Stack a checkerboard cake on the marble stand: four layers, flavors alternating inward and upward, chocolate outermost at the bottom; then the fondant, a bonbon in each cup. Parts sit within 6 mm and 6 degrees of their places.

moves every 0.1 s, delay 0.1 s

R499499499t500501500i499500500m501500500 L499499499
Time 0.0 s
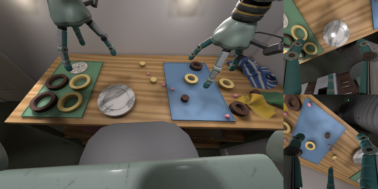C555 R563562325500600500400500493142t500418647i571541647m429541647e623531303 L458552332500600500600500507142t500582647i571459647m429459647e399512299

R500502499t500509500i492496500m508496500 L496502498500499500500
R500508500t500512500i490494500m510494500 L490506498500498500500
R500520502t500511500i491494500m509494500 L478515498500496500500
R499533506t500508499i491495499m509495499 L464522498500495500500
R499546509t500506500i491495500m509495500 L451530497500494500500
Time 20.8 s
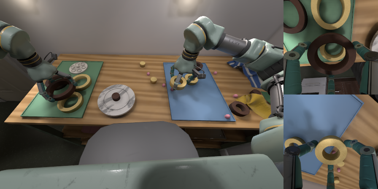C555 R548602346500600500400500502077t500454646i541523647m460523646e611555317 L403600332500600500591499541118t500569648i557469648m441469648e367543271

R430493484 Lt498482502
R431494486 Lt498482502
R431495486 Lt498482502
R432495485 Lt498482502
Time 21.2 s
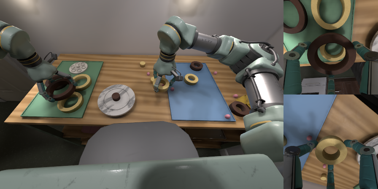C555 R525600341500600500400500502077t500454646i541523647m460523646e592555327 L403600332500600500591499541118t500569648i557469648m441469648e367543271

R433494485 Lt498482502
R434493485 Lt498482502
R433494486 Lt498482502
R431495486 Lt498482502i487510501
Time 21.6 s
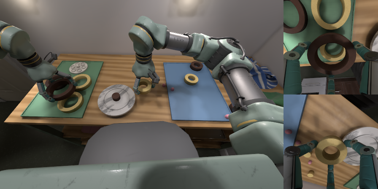C555 R502599336500600500400500502077t500454646i541523647m460523646e571555333 L403600332500600500591499541118t500569648i557469648m441469648e367543271

R432498486 Lt498482502
R436500486 Lt498482502
R448506488 Lt498482502
R465512491i491496499m509494499 Lt498482502
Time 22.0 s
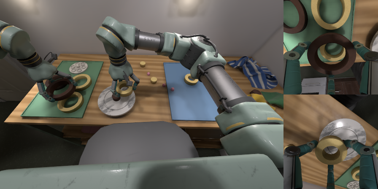C555 R480598332501600500400501502077t500454646i541523647m460523646e548554333 L403600332500600500591499541118t500569648i557469648m441469648e367543271

R481515495 Lt498482502
R493513498 Lt498482502
Lt498482502
R501503499 Lt498482502
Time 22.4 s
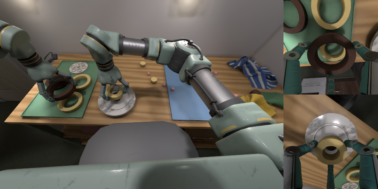C555 R470603329500600500400500502077t500454646i541524647m459523646e539557331 L403600332500600500591499541118t500569648i557469648m441469648e367543271

Lt498482502
Lt498482502
Lt498482502
Lt498482502
Lt498482502
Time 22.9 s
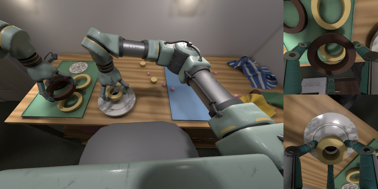C555 R470604329500600500400500502077t500454646i541524647m459523646e539557331 L403600332500600500591499541118t500569648i557469648m441469648e367543271

Lt498482502
Lt498482502
R502499499 Lt498482502
Lt498482502
Lt498482502
Lt498482502
Lt498482502
Lt498482502
Lt498482502
Lt498482502
Lt498482502
Lt498482502i488509501
Lt498482502
Lt498482502
R501500499 Lt498482502
R501503499 Lt498482502
R501505499 Lt498482502
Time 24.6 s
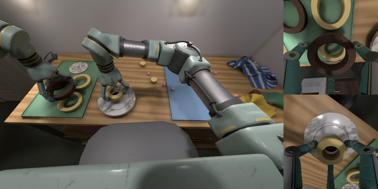C555 R470604330500600500400500502077t500454646i541524647m459523646e540558331 L403600332500600500591499541118t500569648i557469648m441469648e367543271

R501506499 Lt498482502
R501506499 Lt498482502
R501506499 Lt498482502
R501506499 Lt498482502
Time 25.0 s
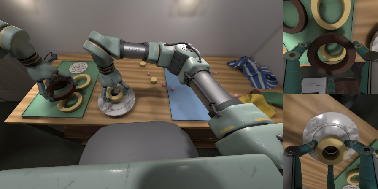C555 R470607330500600500400500502077t500454646i541524647m459523646e540560331 L403600332500600500591499541118t500569648i557469648m441469648e367543271

R501506499 Lt498482502
R501506499 Lt498482502
R501506499 Lt498482502
R501506499 Lt498482502
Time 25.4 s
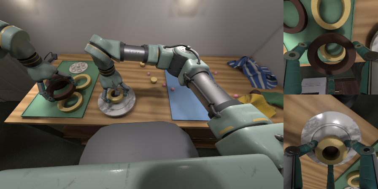C555 R470609330500600500400500502077t500454646i541524647m459523646e540561331 L403600332500600500591499541118t500569648i557469648m441469648e367543271

R501506498 Lt498482502
R501506498 Lt498482502
R501506499 Lt498482502
R501505499 Lt498482502
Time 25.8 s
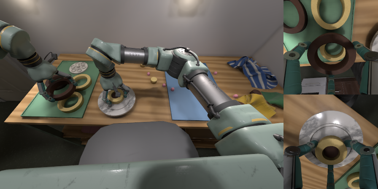C555 R470611329500600500400500502077t500454646i541524647m459523646e540563331 L403600332500600500591499541118t500569648i557469648m441469648e367543271

R501505500 Lt498482502
Lt498482502
R501498499 Lt498482502
R501498499 Lt498482502
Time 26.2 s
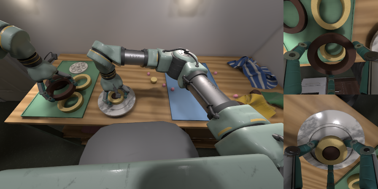C555 R470613330500600500400500502077t500454646i541524647m459523646e540564331 L403600332500600500591499541118t500569648i557469648m441469648e367543271

Lt498482502
Lt498482502
Lt498481502
Lt498481502
Rt500506499i492496499m508494498 Lt498482502
Rt500503500i497498500m504497500 Lt498482502
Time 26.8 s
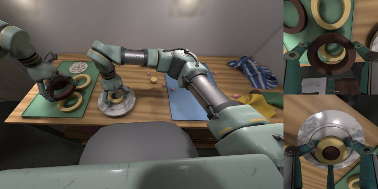C555 R470613330500600500400500502078t500453646i541524647m459523646e540564331 L403600332500600500591499541118t500569648i557469648m441469648e367543271

R501498499t500499500i501500500m499500500 Lt498482502
R501497499t500498500i502501500m499501500 Lt498482502
Rt500497500i503502500m498502500 Lt498482502
R502492499t500496500i503502500m497502500 Lt498482502
R502486499t500491500i508505500m492505500 Lt498482502
R507475503t500492500i506504500 Lt498482502
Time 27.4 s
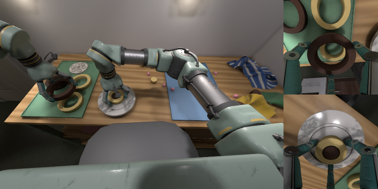C555 R470612330500600500400500502085t500449646i544526647m456525647e540562331 L403600332500600500591499541118t500569648i557469648m441469648e367543271

R514467509 Lt498482502
R527467520 L506498499t498482502
R541476530i501500500 L513498499t498482502
R551488536 L526497498t498482502
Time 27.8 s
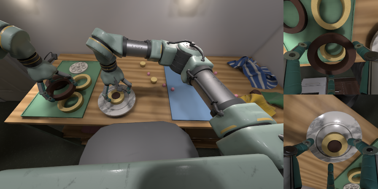C555 R475602334500600500400500502099t500443646i550529647m450528646e547555333 L404600332501600500591499541118t500569648i557469648m441469648e368543272

R556498538 L540496498t498482502m519518501
R557504539500499500500 L553495496t498482502
R557507541 L562496496t498482502
R557509542 L566496495t498481502m520518500
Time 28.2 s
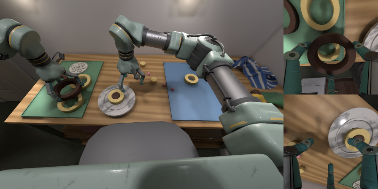C555 R490601345500600500400500502099t500442646i550529647m450529646e559554334 L414600332500600501591500541118t500569648i557469648m441469648e370543277

R556510542 L567495495t498481502
R555513540 L567495495t498481502
R552515537 L567494496t498482502
R545518532 L568495497t498482502
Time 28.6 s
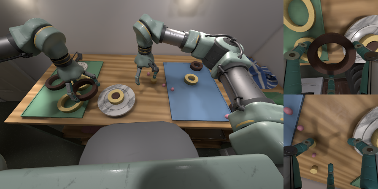C555 R508605359500600500400500501099t500442646i550529647m450529646e573554332 L435599331500600501591500541118t500569648i557469648m441469648e378542290

R536520527 L568497497t498482502
R524520518 L564501496t498482502
R515517510 L558504496t498482502
R507511503 L544509496t498482502
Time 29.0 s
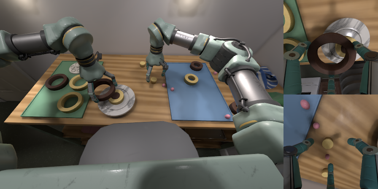C555 R521613370500600500400500501099t500442646i550529647m450529646e580558330 L459598330500600500591500541118t500570648i557469648m442469648e395542307

L528514497t498481502
L513515498t498480502i487510501
L505511498t498481502
L501506498t498482502i488510501
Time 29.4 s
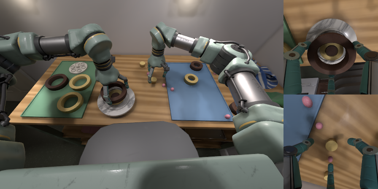C555 R522615371500600500400500501099t500442646i550529647m450529646e580559330 L469603330500600500591500541118t500570648i557469648m442469648e401545312

Lt498482502
R500499499 Lt498481502
Lt498481502i487509501
Lt498481502
Lt498481502
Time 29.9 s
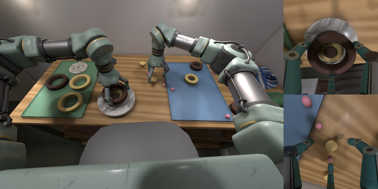C555 R522615371500600500400500501099t500442646i550529647m450529646e580559330 L469604330500600500591499541118t500570648i557470648m442469648e401546312

Lt498481502
Lt498481502
L499499499t498481502
R499498499 Lt498481502
Lt498481502
Lt498481502
Lt498481502
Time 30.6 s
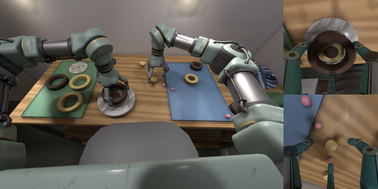C555 R522615371500600500400500501099t500442646i550529647m450529646e580559330 L469604330500600500591499541118t500570648i557470648m442469648e401546311

Lt498481502
Lt498481502
Lt498481502
Lt498481502
Lt498481502
Lt498481502
Lt498481502
R501500498t500505500i496498500m505498500 Lt498481502
R501502498t500512500i490494500m511494500 Lt498481502
R501504498 Lt498481502
R500505499t500508500i490494500m511494500 L499500498t498481502
R500505500t500504500i496498500m504497500 L499502497t498481502
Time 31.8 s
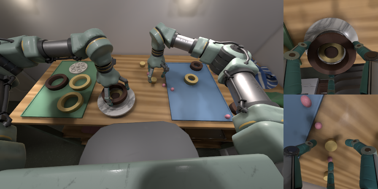C555 R522616370500600500400500501079t500453647i542524647m459524646e580560330 L469604330500600500591499541118t500570648i557470648m442469648e401546311

R500506500t500504500i496498500m504498500 L498504497t498481502
R500506500t500501500m501499500 L499505497t498481502
R500506499t500506499i491495498m509495498 L500506498t498481502
R500506499t500501500i499499500m501500500 L501506499t498481502
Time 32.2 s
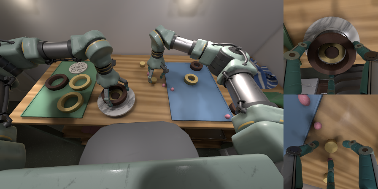C555 R522618371500600500400500501069t500457647i537522647m463521647e580561330 L468606329500600500591499541118t500570648i557470648m442469648e400547311

R501506499t500507499i492496499m507496499 L501505499t498481502
R501506499t500500501i502501501m497502501 L501505499t498481502i488509501
R501505499 L500505499t498481502
R501505499 L500505499t498481502
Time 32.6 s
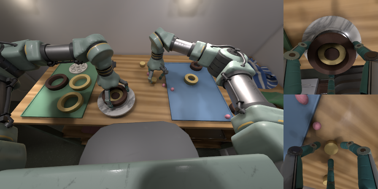C555 R522620371500600500400500501058t500462646i532519646m468518646e580562330 L468608329500600500591500541118t500570648i557470648m442469648e400548311

R501505499t500499500i502501500 L500505499t498481502
R501505499 L501505499t498481502
R501506499 L501505499t498481502
R500505499 L501505499t498481502
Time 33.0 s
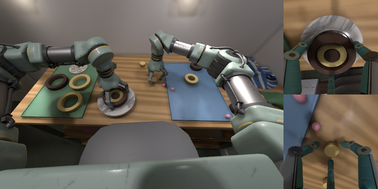C555 R522623371500600500400500501065t500459647i535520647m465521647e580564330 L468611329500600500591499541118t500570648i558470648m442469648e400550311

L501505499t498481502
R500501499 L501505499t498481502
Lt498481502
L500501499t498481502
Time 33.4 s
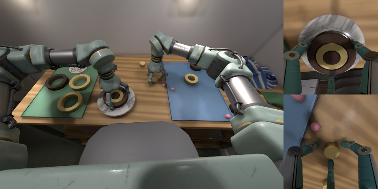C555 R522624371500600500400500501065t500459647i535520647m465521647e580565330 L469613329500600500591500541118t500570648i558469648m442469648e401551312

L500498499t498481502
Lt498481502
Lt498481502
Lt498481502
Lt498481502
Lt498481502
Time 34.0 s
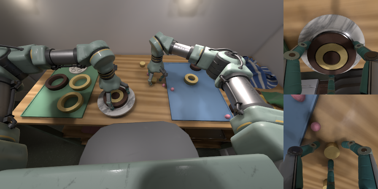C555 R522624371500600500400500501065t500459647i535520647m465521647e580565330 L469612329500600500591500541118t500570648i558469648m442469648e401551312

Rt500506500i495497500m505497500 L500499499t499488502i492506501m513511501
Rt500512500i489494500m510494500 Lt500497500i498501500m503503500
Rt500512500i489494500m510494500 L500498499t500501500i501499500m499500500
Rt500511500i490494500m510494500 Lt500502500i502499500m498499500
Rt500506498i493496498m507496498 L500495498t500503500i503498500m497499500
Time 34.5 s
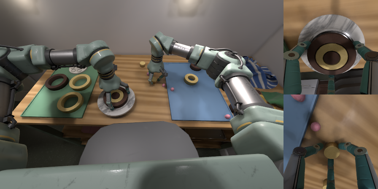C555 R522624371500600500400500501044t500471647i526515647m473515647e580565330 L469612329500600500591500541121t500572647i559469648m440468648e401551312

Rt500501500i499499500m501499500 L500489498t500506500i505497501m496497501
Rt500504498i495497498m505497498 L498480500500501500500t500508500i509493500m491493500
Rt500512496i486492494m514492494 L490470505500503500500t500507500i508493499
R500496499t500519492i477487488m522487489 L478465512500506500500i506495499m495495499
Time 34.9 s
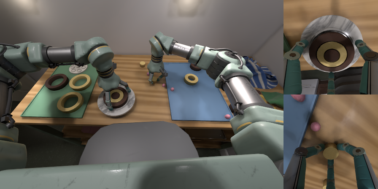C555 R522624371500600500400500501036t500475646i523513646m477513646e580565330 L468608329500600500592500540142t500580647i568462648m431462648e400548311

R500490499m522488489 L461471522500508500500t500502499i503497499m498498499
R498481497t500516493i479488489m520489490 L448482529500510500500
R492469493t500515494i481489491m519489491 L439493534500511500500
R484460487t500514494m518490491 L437500535500512500500
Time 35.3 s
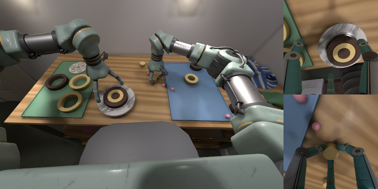C555 R522620370500600500400500501034t500476646i522513646m478513646e580562330 L453600338501600500595499530142t500582646i571459647m429460647e391541304

R472458478t500514495i482489492m518490492 L438503534500513501500
R463462469t500513495 L438506532500513501500
R456468463i483490492m517491492 L438507531501513501500
R453473460m516491493 L438508532501512500500
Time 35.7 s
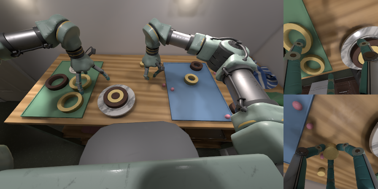C555 R511607362500600500400500501034t500475646i522513646m478513646e575555332 L432602349501600500599500516142t500582646i571459647m429460647e384541297

R450477459t500512495i484491492m516492493 L439509532501512500500
R447480458i484491493 L443512530501511501500
R446483458t500512496m515492494 L452516525501510501500
R446484459i485491493 L463519519501508501500
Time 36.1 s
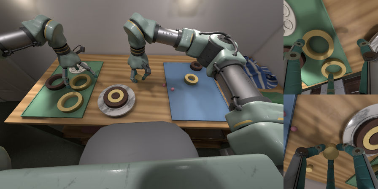C555 R496601350500600500400500501035t500475646i522513646m478513646e566552333 L415606358501600500600499505142t500582646i571459647m429460647e383542295

R447486458t500511496 L477519512500506501500
R449490459i485492494m514492494 L488515507
R454499462t500510496i486492494m514493494 L497508503
R461508468m513493495 L500503500
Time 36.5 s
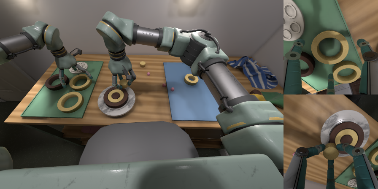C555 R477597335500600500400500501035t500475646i522513646m477513646e546550332 L406612363500600500600500498142t500582646i571459647m429460647e384545296

R474516478i487493494 L501500499
R486519487t500509496
R496516495m513494495
R500510497
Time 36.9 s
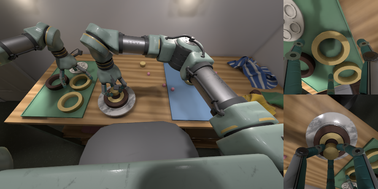C555 R470602330500600500400500501035t500475646i522513646m477513646e540553331 L406613363500600500600500498142t500582646i571459647m429460647e384545296

R501504498t500510496i487492494m514493494
Rt500511496i486492493
Ri485492493m515492493
R501499499
hold
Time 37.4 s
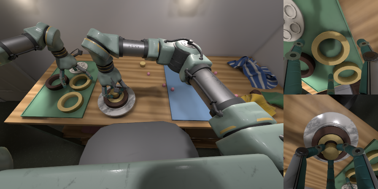C555 R470604330500600500400500501035t500475646i522513646m477513646e539556331 L406613363500600500600500498142t500582646i571459647m429460647e383545296

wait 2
L502498499
R502499499
hold
L502498499
hold
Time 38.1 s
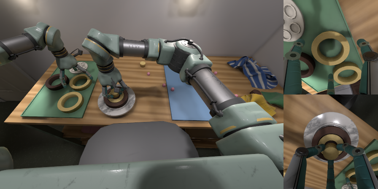C555 R470605330500600500400500501035t500475646i522513646m477513646e540556331 L407613363500600500600500498142t500582646i571459647m429460647e384545296

hold
R501498499
hold
R501500499
R501502498
R501504498
R501506498
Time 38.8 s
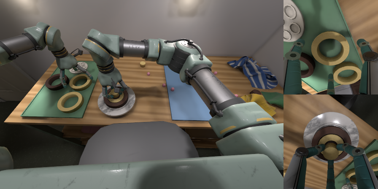C555 R470605329500600500400500501035t500475646i522513646m477513646e540556331 L407613363500600500600500498142t500582646i571459647m429460647e384545297

hold
hold
R501499499
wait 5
Rm515493494 L501498499500501500500
R501498499t500505498i493496497m507497497 L501498499500505500500
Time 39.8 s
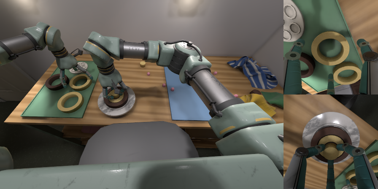C555 R470607329500600500400500501035t500475646i522513646m477513646e540557331 L407613363500600500600500498142t500582646i571459647m429460647e384545297

Rt500499500i500500501m500500501 L501498499500510500500
Rt500498500i501501500m499501500 L500498499500513500500
R502497499t500497500i502501500m498501500 L500498499501514500500
R502491498t500497500i503502499m497502499 L500498499501510500500
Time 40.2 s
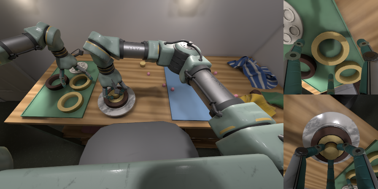C555 R470606329500600500400500501038t500474646i523514647m476514647e540557331 L407613363500600500599500490142t500582646i571459647m429460647e384545297

R504482498t500491500i508505500m492505500
R512471498t500483500i514508500m485508500
R523465498t500477500i520511500m480511500
R542469497t500477500i520511500m481511500 L501499498
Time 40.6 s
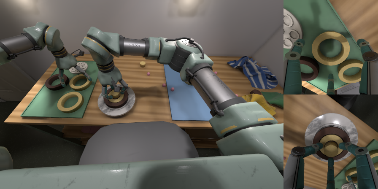C555 R472601329500600500400500501062t500460646i533519647m466520646e542552332 L407613363500600501598500481142t500582646i571459647m429460647e383545296

R558479496t500485500i514508500m487508500
R569492495
R571500494 L501498499
R572506493
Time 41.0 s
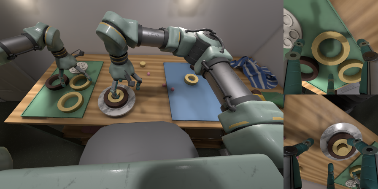C555 R487594329499600501400499501098t500442646i549528647m451528647e556549333 L406613363500600501598500481142t500582646i571459647m429460647e383545296

R572507492
R572506493
R572505494
R572505495
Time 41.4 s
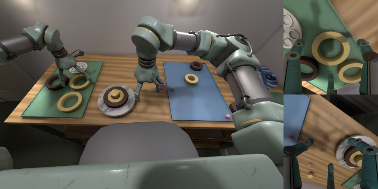C555 R510596327499600500400499501100t500442646i550529647m450529646e579552331 L406613363500600500598500481142t500582646i571459647m429460647e383545296

R571507494
R571507493
R572507493
R573506494
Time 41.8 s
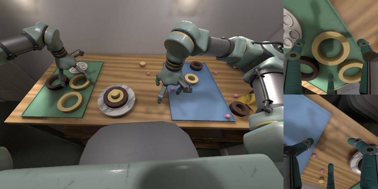C555 R533599326499600500400499501100t500442646i550529647m450529646e602553322 L406613363500600500598500481142t500582646i571459647m429460647e383545296

R572507495
R571507495
R570508495
R569507494
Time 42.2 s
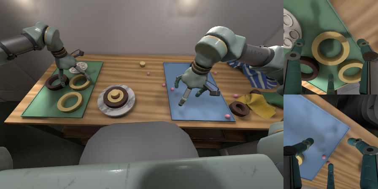C555 R557601325499600500400499501100t500442646i550529647m450529646e624554306 L406613363500600500598500481142t500582646i571459647m429460647e383545296

R568507493
R568507493
R569508493
R569509495
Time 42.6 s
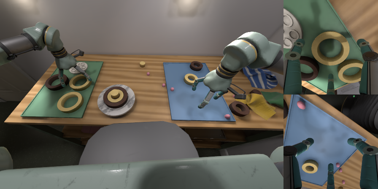C555 R580604324499600500400499501100t500442646i550529647m450529646e639554285 L406613363500600501598500481142t500582646i571459647m429460647e383545296

R570509496
R570509496
R569507495
R568507494
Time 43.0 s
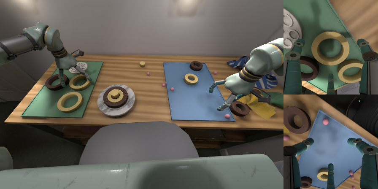C555 R606608323499600500400499501100t500442646i550529647m450529646e647553263 L406613363500600500598500481142t500582646i571459647m429460647e382545297

R565508494
R559509494
R550511495
R535510496
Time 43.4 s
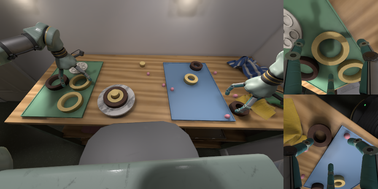C555 R627611321499600500400499501100t500442646i550529647m450529646e649552253 L406612363500600501598500481142t500582646i571459647m429460647e382545297

R522509497
R510506498
hold
hold
